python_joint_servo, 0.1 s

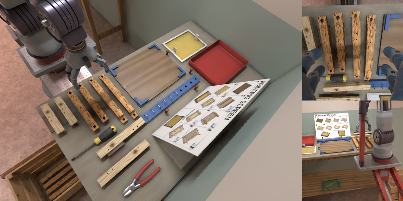R joints -10 3 130 0 47 -80, 651 62 999, 0 0 -100, 0 100 0, 111, tips 18 -63 147, 18 64 147, -18 64 147, -18 -64 147. Torso joints 380. Base. Camera 1036 -15 1505, -27 35 -90, 65 75 10
arm.servo_j([-0.171, 0.060, 2.273, 0.002, 0.813, -1.400])
arm.gripper.move(0.111)
arm.move_thumb(0.018, -0.063, 0.147)
arm.move_index(0.018, 0.064, 0.147)
arm.move_middle(-0.018, 0.064, 0.147)
arm.move_ring(-0.018, -0.064, 0.147)
torso.move(0.380)
base.move(0.000, 0.000, 0.000)

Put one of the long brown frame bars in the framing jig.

arm.servo_j([-0.203, 0.124, 2.263, 0.004, 0.756, -1.370])
arm.gripper.move(0.095)
arm.move_thumb(0.018, -0.056, 0.147)
arm.move_index(0.018, 0.054, 0.147)
arm.move_middle(-0.018, 0.054, 0.147)
arm.move_ring(-0.018, -0.054, 0.147)
